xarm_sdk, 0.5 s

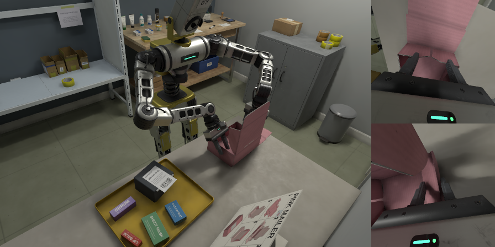R 472 -85 914, 58 9 -81, 4 -100 -8, 37. L 462 126 936, 1 -15 -99, 100 5 0, 69. Base. Camera 927 -754 1684, -58 53 -62, 65 76 4
right.set_servo_cartesian([472.5, -85.3, 914.3, -174.5, -35.4, -1.0])
right.set_gripper_position(284)
left.set_servo_cartesian([462.1, 125.9, 935.6, 179.9, 8.6, 92.6])
left.set_gripper_position(533)
base.move(0.0, 0.0, 0.0)

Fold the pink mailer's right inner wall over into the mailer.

right.set_servo_cartesian([472.1, -97.2, 900.4, -182.3, -35.1, 3.8])
right.set_gripper_position(97)
left.set_servo_cartesian([459.5, 128.4, 924.5, 181.1, 7.8, 92.8])
left.set_gripper_position(535)
base.move(0.0, 0.2, 0.0)
